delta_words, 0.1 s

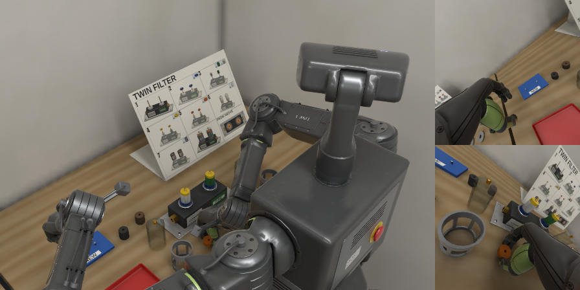R -17 1028 869, 0 100 1, -51 -1 86, 26, tips 15 27 124, 24 68 126, 6 67 125, -10 40 61, -21 40 55. L -312 839 696, -1 100 0, 72 1 -69, 35, tips 15 -22 124, 24 -72 125, 7 -72 126, -10 -40 66, -21 -39 60. Base. Camera 1862, 0 62 78, 100 -1 0

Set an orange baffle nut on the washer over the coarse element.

R up 1 tipaway 0 close 15t501511497i499494498m500495498r500500498l500500499 L right 0 open 1t500500500i500500500r500500500l500500499 B500500500
